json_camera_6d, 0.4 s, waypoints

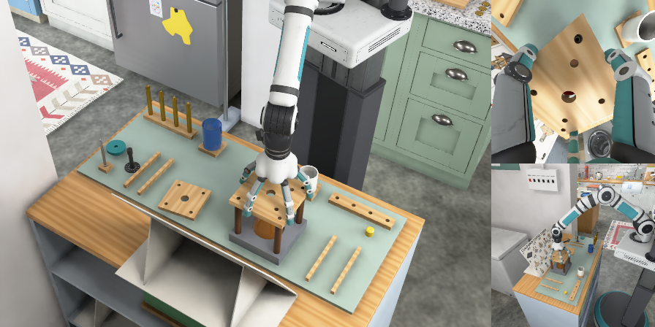R 71 77 1557, -1 70 72, 85 39 -36, 158, tips 0 -91 146, 78 -26 147, 50 71 147, -49 71 147, -81 -27 147. Base. Camera 1333, 2 -70 -71
{"arm": {"position": [0.071, 0.077, 1.557], "rotation": [0.530, -0.602, 0.597, 0.848, 0.386, -0.363], "gripper": 0.158, "thumb": [0.000, -0.091, 0.146], "index": [0.078, -0.026, 0.147], "middle": [0.050, 0.071, 0.147], "ring": [-0.049, 0.071, 0.147], "little": [-0.081, -0.027, 0.147]}, "base": [0.000, 0.000, 0.000]}

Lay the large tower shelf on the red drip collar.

{"arm": {"position": [0.071, 0.079, 1.559], "rotation": [0.536, -0.599, 0.594, 0.844, 0.391, -0.367], "gripper": 0.144, "thumb": [0.001, -0.065, 0.152], "index": [0.042, -0.020, 0.150], "middle": [0.052, 0.050, 0.150], "ring": [-0.052, 0.050, 0.150], "little": [-0.042, -0.020, 0.151]}, "base": [0.000, 0.000, 0.000]}
